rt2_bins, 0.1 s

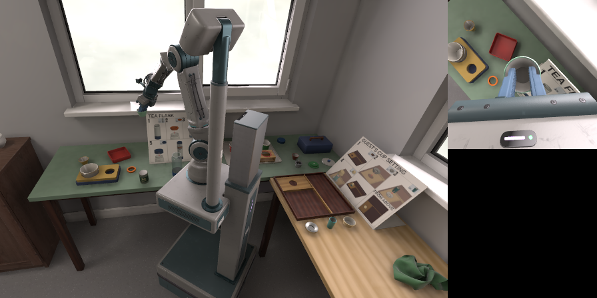R 535 -126 315, 50 1 -86, 2 -100 1, 22. Base. Camera -393 771 917, 34 -75 -56, -89 -46 7

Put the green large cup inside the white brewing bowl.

0 136 151 116 129 126 139 193 128 128 128
